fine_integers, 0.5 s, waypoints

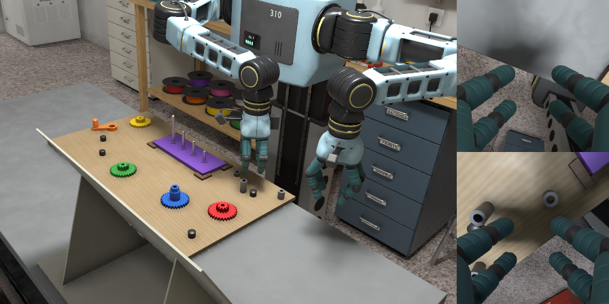R 322 175 60, 0 0 -100, -66 -75 0, 31, tips 19 -24 131, 19 23 131, -19 23 131, -19 -24 131. L 324 400 96, 0 0 -100, 38 -92 0, 31, tips 19 24 131, 19 -23 131, -19 -24 131, -19 23 131. Base. Camera 1020 806 608, -61 -62 -49, -73 68 4
32198,17547,6039,-29353,11141,11,3086,1856,-2388,13106,1857,2317,13121,-1857,2342,13097,-1857,-2371,13120,32405,39981,9619,30793,6153,17,3053,1857,2363,13075,1857,-2309,13114,-1857,-2362,13117,-1857,2342,13113,0,0,0

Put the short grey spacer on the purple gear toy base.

32999,14443,4725,-27347,15566,-46,3106,1857,-2407,13110,1857,2350,13128,-1857,2421,13128,-1857,-2404,13127,32398,39992,9621,30797,6155,18,3097,1857,2391,13121,1857,-2382,13135,-1857,-2415,13147,-1857,2395,13144,6,2,2
